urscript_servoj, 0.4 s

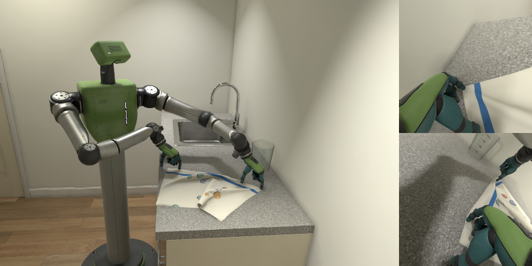R joints 65 -6 -91 104 38 -79 60, 321 226 17, -5 -5 -100, 64 77 -7, 55, tips 15 -1 124, 15 95 125, 6 44 74, -10 40 66, -22 39 60. L joints 59 51 -54 66 44 -69 49, 664 493 19, -7 -4 -100, -81 -58 8, 54, tips 15 1 125, 15 -92 126, 6 -44 74, -10 -40 66, -22 -39 59. Camera 1493 -336 701, -79 50 -36, 52 86 4
servoj([1.1427, -0.0968, -1.5959, 1.8235, 0.6681, -1.3809, 1.0398]) # right
rq_move(108) # right
set_thumb([0.015, -0.001, 0.124]) # right
set_index([0.015, 0.095, 0.125]) # right
set_middle([0.006, 0.044, 0.074]) # right
set_ring([-0.010, 0.040, 0.066]) # right
set_little([-0.022, 0.039, 0.060]) # right
servoj([1.0270, 0.8887, -0.9485, 1.1571, 0.7746, -1.2084, 0.8470]) # left
rq_move(111) # left
set_thumb([0.015, 0.001, 0.125]) # left
set_index([0.015, -0.092, 0.126]) # left
set_middle([0.006, -0.044, 0.074]) # left
set_ring([-0.010, -0.040, 0.066]) # left
set_little([-0.022, -0.039, 0.059]) # left

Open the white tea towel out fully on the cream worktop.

servoj([1.1404, -0.1002, -1.5983, 1.8121, 0.6806, -1.3823, 1.0331]) # right
rq_move(110) # right
set_thumb([0.015, -0.001, 0.125]) # right
set_index([0.016, 0.092, 0.126]) # right
set_little([-0.021, 0.039, 0.060]) # right
servoj([1.0720, 0.8313, -0.9448, 1.0027, 0.7800, -1.1647, 0.7570]) # left
rq_move(158) # left
set_thumb([0.015, -0.011, 0.125]) # left
set_index([0.015, -0.080, 0.125]) # left
set_middle([0.006, -0.044, 0.069]) # left
set_ring([-0.010, -0.040, 0.060]) # left
set_little([-0.021, -0.040, 0.056]) # left
